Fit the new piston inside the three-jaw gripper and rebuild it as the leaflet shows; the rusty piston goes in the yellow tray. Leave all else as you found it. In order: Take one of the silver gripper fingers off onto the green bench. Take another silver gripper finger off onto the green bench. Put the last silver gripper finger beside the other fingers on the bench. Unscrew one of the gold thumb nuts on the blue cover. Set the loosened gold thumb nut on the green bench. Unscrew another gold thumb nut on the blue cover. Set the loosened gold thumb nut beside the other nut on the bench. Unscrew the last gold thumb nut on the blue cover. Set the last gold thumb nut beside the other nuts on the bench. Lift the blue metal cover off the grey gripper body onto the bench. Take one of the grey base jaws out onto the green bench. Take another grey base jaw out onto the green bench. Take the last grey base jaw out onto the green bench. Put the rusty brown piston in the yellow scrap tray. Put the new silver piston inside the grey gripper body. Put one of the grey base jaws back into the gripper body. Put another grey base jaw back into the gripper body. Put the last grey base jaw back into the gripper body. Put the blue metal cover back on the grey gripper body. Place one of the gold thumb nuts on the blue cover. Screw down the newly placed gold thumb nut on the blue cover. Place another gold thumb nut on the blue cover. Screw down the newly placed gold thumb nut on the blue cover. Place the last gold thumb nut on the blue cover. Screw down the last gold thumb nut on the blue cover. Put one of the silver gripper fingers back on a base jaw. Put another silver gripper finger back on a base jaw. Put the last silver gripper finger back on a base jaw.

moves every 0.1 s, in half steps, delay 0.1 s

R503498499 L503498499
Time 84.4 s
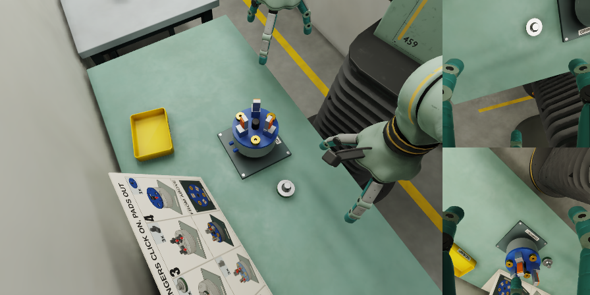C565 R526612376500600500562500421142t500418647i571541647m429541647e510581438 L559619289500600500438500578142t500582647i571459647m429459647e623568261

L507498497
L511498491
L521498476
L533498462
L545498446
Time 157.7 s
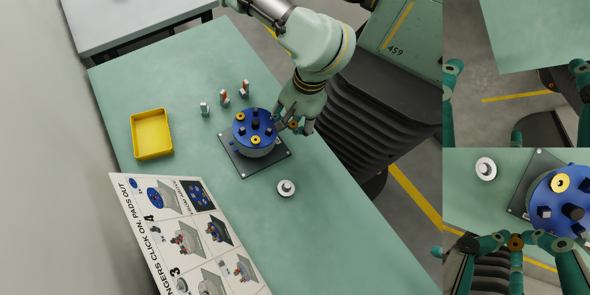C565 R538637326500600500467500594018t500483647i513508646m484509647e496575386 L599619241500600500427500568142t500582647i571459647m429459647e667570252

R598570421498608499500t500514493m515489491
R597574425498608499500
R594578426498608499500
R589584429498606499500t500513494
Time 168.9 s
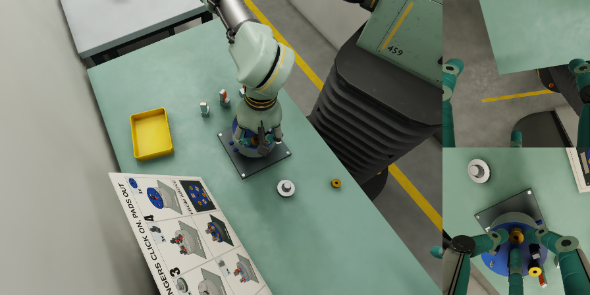C565 R514638322500600500417500556025t500480646i517510646m483510646e495575390 L599619241500600500427500568142t500582647i571459647m429459647e668570252

R501498503500652500500
R501498503500654500500
R501498503500654500500
R501498503500652500500
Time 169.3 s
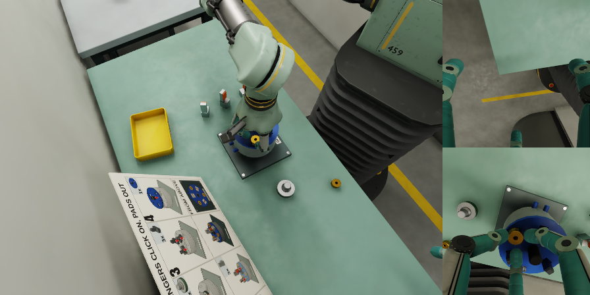C565 R514639322500600500485500599025t500480646i517510646m483510646e495578389 L599619242500600500427500568142t500582647i571459647m429459647e668570252

R501498503500652500500
R501498503500652500500
R501498503500652500500
R501498503500652500500e495532490
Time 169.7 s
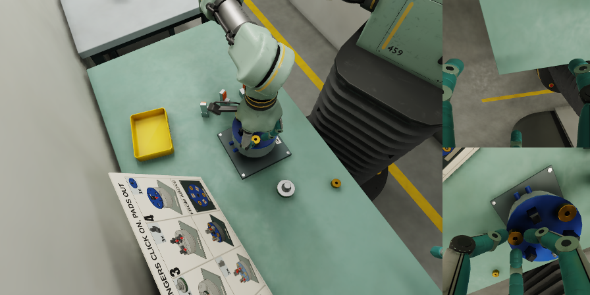C565 R514639322500600500562500578025t500480646i517510646m483510646e494581389 L599619242500600500427500568142t500582647i571459647m429459647e668570252

R502498501500652500500
R501498503500652500500
R501498503500652500500
R501498503500652500500
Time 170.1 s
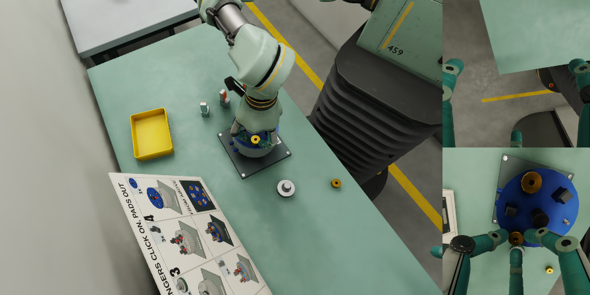C565 R514639322500600500600500498025t500480646i517510646m483510646e493587389 L599619242500600500427500568142t500582647i571459647m429459647e668570252

R501498503500652500500
R502498501500652500500t500504500i497498500m503498500
R499498502500652500500t500505500m504498500
R499498502500648500500t500505500i497498500m504498500
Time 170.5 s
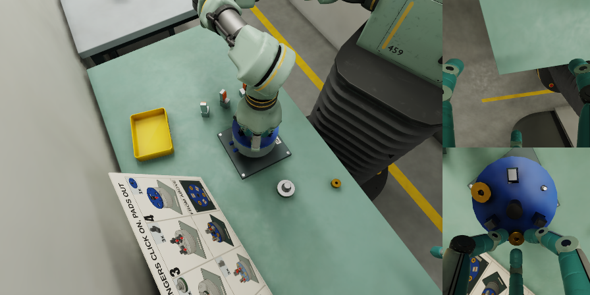C565 R514639322500600500574500433024t500480646i517510646m483510647e492590388 L599619242500600500427500568142t500582647i571459647m429459647e668570252

R501504503500622500500t500505500i496498500m504498500
R501508503500582500500i496498500m504498500
R501510503500506500500t500501500i500499500m501499500
R501506503500434500500t500504499i495497498m505497498
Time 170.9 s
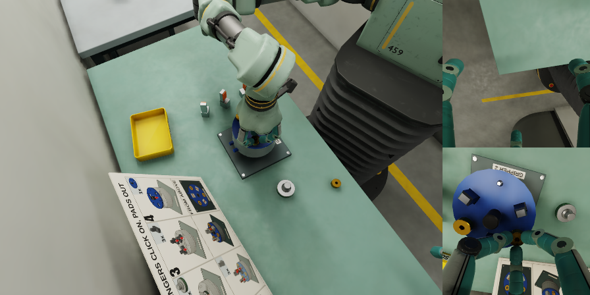C565 R514639322500600500514500401013t500487647i513508646m487507647e492594387 L599619241500600500427500568142t500582647i571459647m429459647e668570252

R501506503500382500500t500507497i491495496m510494495
R501504503500356500500t500510495i488493493m514493493
R500506504500346500500
R500506504502344501500
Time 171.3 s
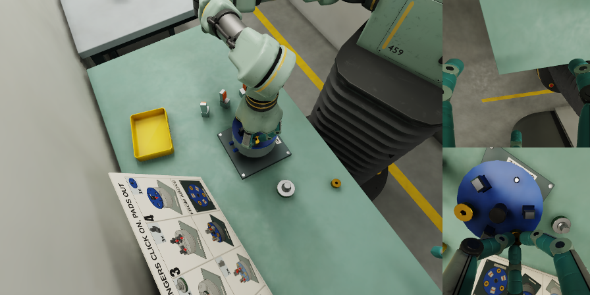C565 R514639321500600499562500422010t500489646i512507646m487505646e492591388 L599619242500600500427500568142t500582647i571459647m429459647e668570252

R500506504502342501500
R500506504502342501500
R500506504503342499500
R500506504502342501500
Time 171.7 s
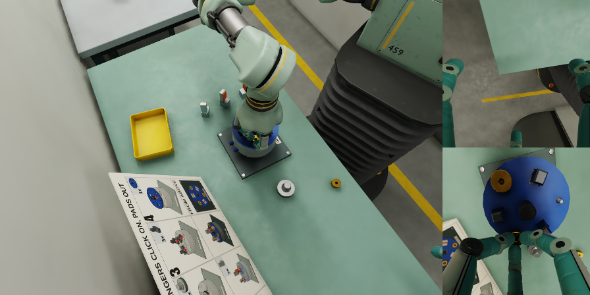C565 R514639321499600499600500494010t500489646i512507646m488505646e493586389 L599619241500600500427500568142t500582647i571459647m429459647e668570252

R499506504502342501500
R499506504500342500500
R499506504500342500500
R499506504500344500500
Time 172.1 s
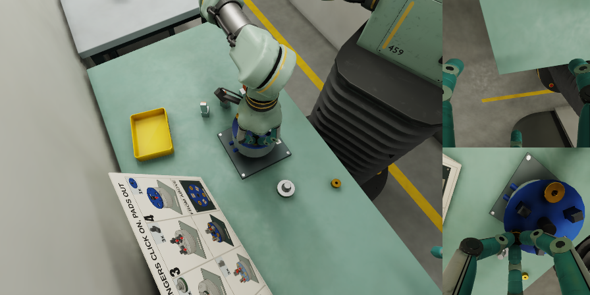C565 R514639321500600500579500562010t500489646i512507646m488505646e493582389 L599619242500600500427500568142t500582647i571459647m429459647e667570252

R499506504502344501500
R499506504502342501500
R499506504502342501500
R499506504500342500500
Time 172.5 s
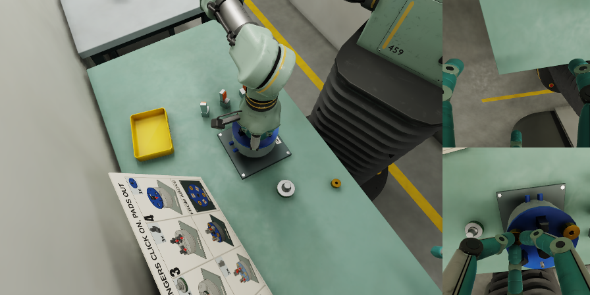C565 R514639321500600500508500600010t500489646i512507646m488505646e494579389 L599619242500600500427500568142t500582647i571459647m429459647e667570252

R499506504500342500500
R499506504500342500500
R500506504500342500500
R501506503500342500500
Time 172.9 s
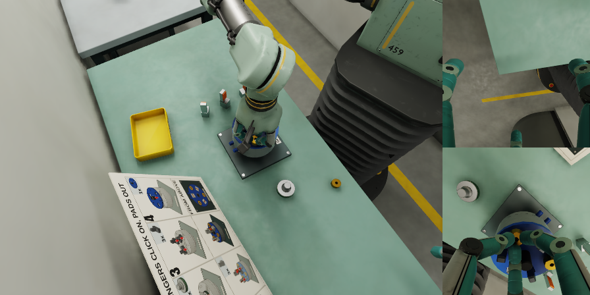C565 R514639321500600500431500573010t500489646i512507646m488505646e495575389 L599619242500600500427500568142t500582647i571459647m429459647e667570252

R501506503500342500500
R501506503500342500500
R501506503500342500500
R501506503500342500500
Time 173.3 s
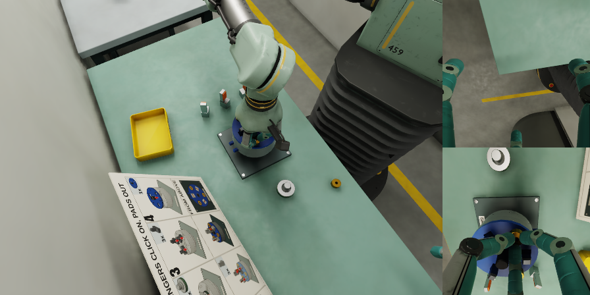C565 R514639321500600500400500498009t500489645i512507646m488505646e496573389 L599619242500600500427500568142t500582647i571459647m429459647e667570252

R501506503500342500500
R501506503500350500500
R500506504500390500500
R500506504501434498500
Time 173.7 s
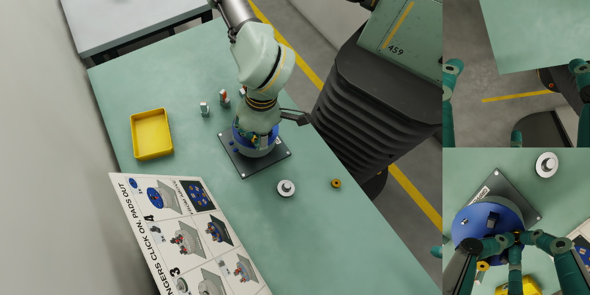C565 R514639321500600499434499425009t500489645i512507646m488505646e497571389 L599619242500600500427500568142t500582647i571459647m429459647e667570252

hold
hold
hold
hold
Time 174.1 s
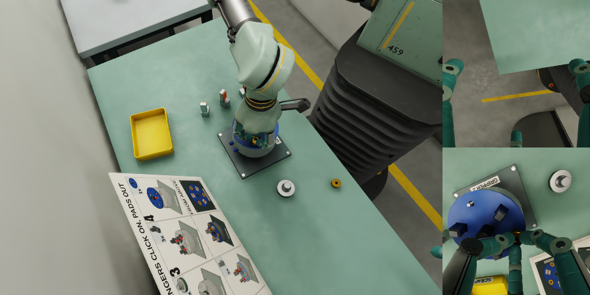C565 R514639321500600499457500410009t500489645i512507646m488505646e497570390 L599619241500600500427500568142t500582647i571459647m429459647e668570252

R500500504502512501500m513495493
R500496504502532501500t500503498i492496496m509497495
R501494503500570500500t500496500i499500499m501501499
R503494503500604500500t500491501i504503500m495504500
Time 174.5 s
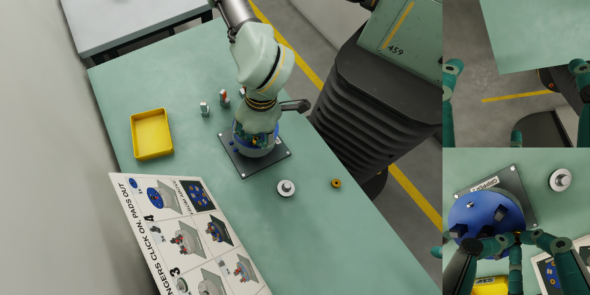C565 R514639321500600500452500412009t500489645i513506646m488505646e497570389 L599619241500600500427500568142t500582647i571459647m429459647e668570252

R502494505500628500500t500490502i505504501m493505501
R502496505500640500500t500494501i505504501
R501498503500646500500m497502501
R499498502500648500500
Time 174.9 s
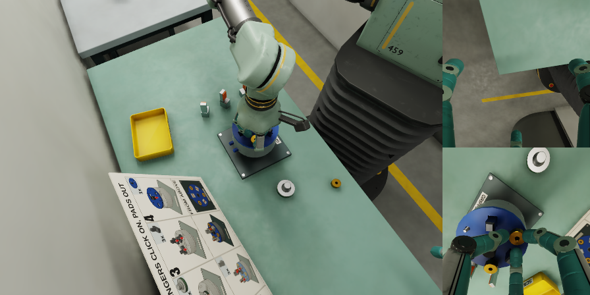C565 R514638322500600500411500455023t500480647i517509646m483510647e497571389 L599619242500600500427500568142t500582647i571459647m429459647e668570252

R499498502500648500500
R501498503498648499500
R501498503499648502500
R501498503500648500500
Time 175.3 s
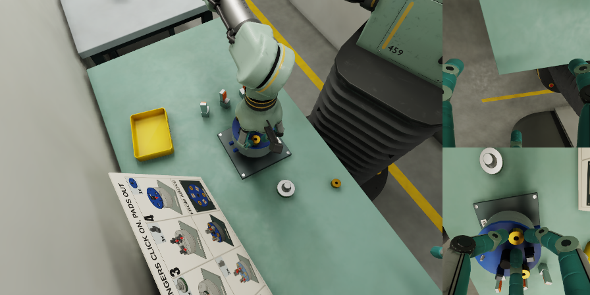C565 R514639322500600500409500541025t500480646i518510646m482510647e496574390 L599619241500600500427500568142t500582647i571459647m429459647e668570252

R501498503500648500500
R501498503500648500500
R501498503500648500500
R501498503500646500500
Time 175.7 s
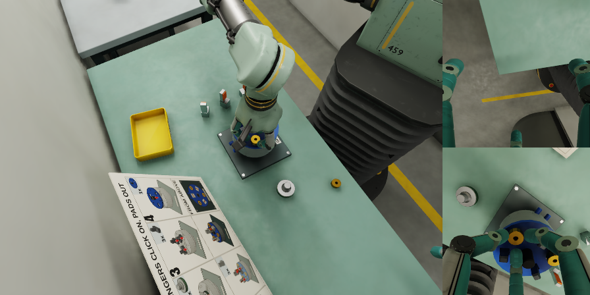C565 R514638322500600500457500590025t500480646i518510646m482510647e495576389 L599619242500600500427500568142t500582647i571459647m429459647e668570252

R501498503500646500500
R501498503500648500500
R501498503500648500500
R501498503500648500500
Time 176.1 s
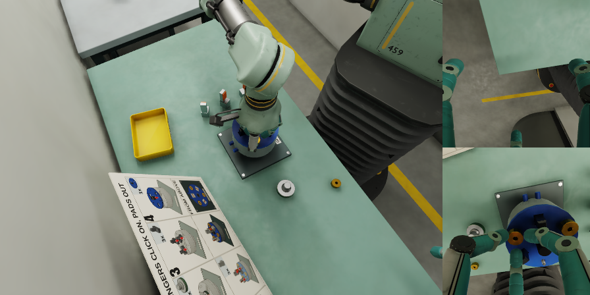C565 R514638322500600500534500594025t500480646i518510646m482510647e494579389 L599619242500600500427500568142t500582647i571459647m429459647e668570252

R499498502500648500500
R501498503500648500500
R501498503500648500500
R502498501500648500500e497530490
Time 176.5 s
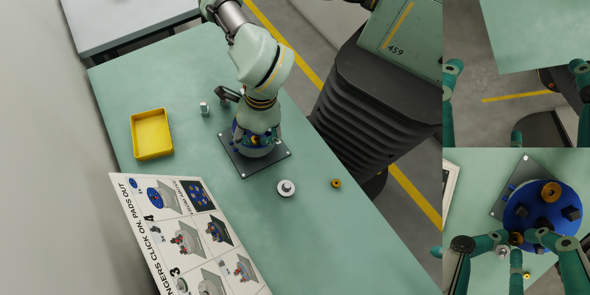C565 R514639322500600500591500542025t500480646i518510646m482510647e493582389 L599619242500600500427500568142t500582647i571459647m429459647e668570252

R502498501500646500500
R501498503500648500500
R501498503500648500500
R501498503500648500500t500504500i497498500m504497500
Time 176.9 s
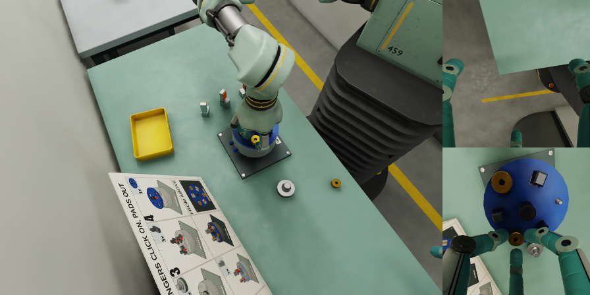C565 R514639322500600500589500455025t500480646i518510646m482510647e493588388 L599619241500600500427500568142t500582647i571459647m429459647e668570252

R501498503500646500500t500505500i496498500m505497500
R501498503500642500500i496498500m505497499
R501502503500618500500t500505500i496497500m504498499
R501508503500580500500t500502500i498499500m501500499
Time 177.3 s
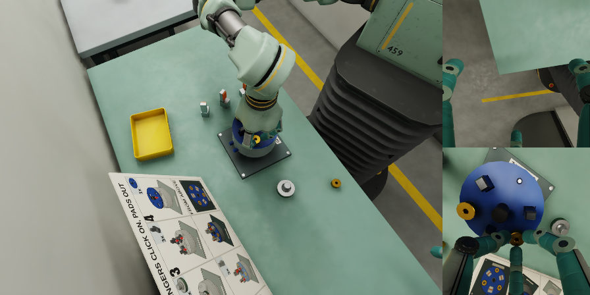C565 R514639322500600500540500408017t500484646i515509646m486508647e492591388 L599619242500600500427500568142t500582647i571459647m429459647e668570252

R501508503500506500500t500503499i496497498m505497498
R501506503500434500500t500506497i492495496m510494496
R501506503500382500500t500509495i488493493m513492493
R500506504503356499500i489494494
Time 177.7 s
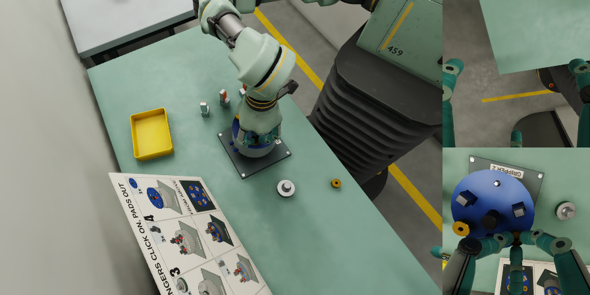C565 R514639321499600499528499404010t500489645i512507646m488506646e492592388 L599619242500600500427500568142t500582647i571459647m429459647e668570252

R500506504503346499500
R500506504502344501500
R500506504500342500500
R500506506500342500500
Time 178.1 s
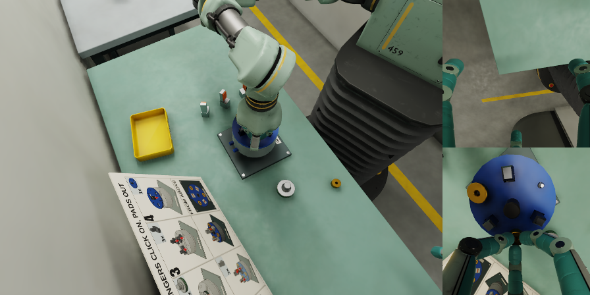C565 R514639321500600500588500453010t500488645i512506646m488505646e493587388 L599619241500600500427500568142t500582647i571459647m429459647e668570252

R500506506502342501500
R499506504502342501500
R499506504502342501500
R499506504502342501500
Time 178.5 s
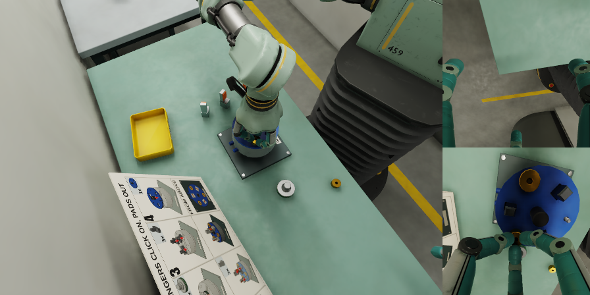C565 R514639321500600499597500524010t500488645i512507646m488505646e493583389 L599619241500600500427500568142t500582647i571459647m429459647e667570252

R499506504500342500500
R499506504500342500500
R499506504500342500500
R499506504500344500500
